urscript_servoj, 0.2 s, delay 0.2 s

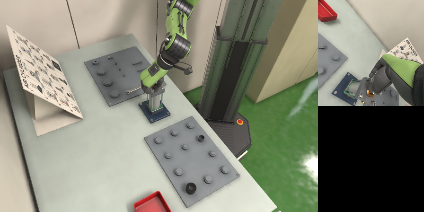R joints 3 30 99 -97 51, 408 -411 161, -30 -1 -95, 54 -83 -17, 8, tips 15 31 124, 15 64 125, 6 43 74, -10 41 66. Torso joints 945. Base. Camera 1085 -334 881, -64 -5 -77, -11 99 3
servoj([0.0524, 0.5257, 1.7339, -1.6945, 0.8823])
rq_move(235)
set_thumb([0.015, 0.031, 0.124])
set_index([0.015, 0.064, 0.125])
set_middle([0.006, 0.043, 0.074])
set_ring([-0.010, 0.041, 0.066])
set_torso([0.945])
set_base([0.000, 0.000, 0.0000])

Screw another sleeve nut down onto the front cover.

servoj([0.0168, 0.5323, 1.7631, -1.6223, 0.7523])
rq_move(239)
set_thumb([0.015, 0.033, 0.123])
set_index([0.015, 0.062, 0.125])
set_ring([-0.010, 0.041, 0.065])
set_base([0.000, 0.000, 0.0003])
